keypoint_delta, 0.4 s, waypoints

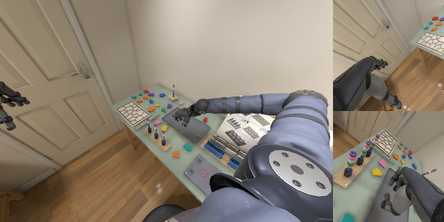R 88 542 456, 1 100 -1, -73 1 69, 11, tips 18 28 106, 18 66 108, 6 43 74, -10 41 66, -21 39 59. L -441 229 235, 0 100 0, 51 0 -86, 96, tips 15 12 123, 21 -106 124, 4 -106 125, -13 -107 122, -28 -104 102. Base. Head -31 44. Camera 668, 0 69 73, 100 0 0

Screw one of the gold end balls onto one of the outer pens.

R554526505513500511490501490t500500500i500500500m500500500r500500500l500500499 L500500500 B500500500 E501500
